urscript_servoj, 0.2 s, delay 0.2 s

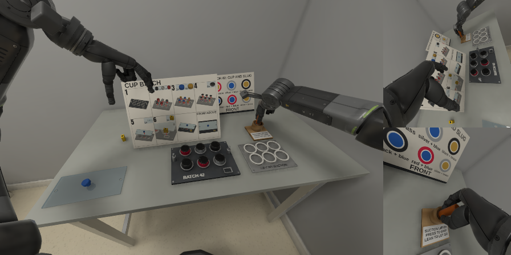R joints 109 17 -106 60 -110 60 -123, 726 -124 72, 5 -5 -100, 99 -10 5, 13, tips 16 31 124, 24 59 125, 7 60 125, -10 43 56, -22 42 51. L joints 123 69 -70 103 107 -92 7, 437 303 299, 0 -1 -100, -82 57 0, 96, tips 15 10 123, 24 -103 125, 6 -105 125, -10 -40 66, -21 -39 60. Torso joints 189. Base. Camera 158 28 460, 72 25 -65, 29 -96 -5
servoj([1.9030, 0.3017, -1.8532, 1.0539, -1.9164, 1.0495, -2.1405]) # right
rq_move(219) # right
set_thumb([0.016, 0.031, 0.124]) # right
set_index([0.024, 0.059, 0.125]) # right
set_middle([0.007, 0.060, 0.125]) # right
set_ring([-0.010, 0.043, 0.056]) # right
set_little([-0.022, 0.042, 0.051]) # right
servoj([2.1386, 1.1986, -1.2131, 1.7980, 1.8630, -1.5985, 0.1256]) # left
rq_move(0) # left
set_thumb([0.015, 0.010, 0.123]) # left
set_index([0.024, -0.103, 0.125]) # left
set_middle([0.006, -0.105, 0.125]) # left
set_ring([-0.010, -0.040, 0.066]) # left
set_little([-0.021, -0.039, 0.060]) # left
set_torso([0.189])
set_base([0.000, 0.000, 0.0000])

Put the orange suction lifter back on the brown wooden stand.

servoj([1.9054, 0.3012, -1.8517, 1.0515, -1.9138, 1.0515, -2.1443]) # right
rq_move(206) # right
set_thumb([0.016, 0.029, 0.124]) # right
set_index([0.023, 0.061, 0.125]) # right
set_middle([0.007, 0.062, 0.126]) # right
set_ring([-0.011, 0.043, 0.056]) # right
servoj([2.0791, 1.4030, -1.2057, 1.9599, 1.8644, -1.5508, 0.1269]) # left
rq_move(100) # left
set_thumb([0.015, -0.012, 0.125]) # left
set_index([0.024, -0.080, 0.125]) # left
set_middle([0.006, -0.084, 0.125]) # left
set_base([0.000, 0.000, 0.0002])
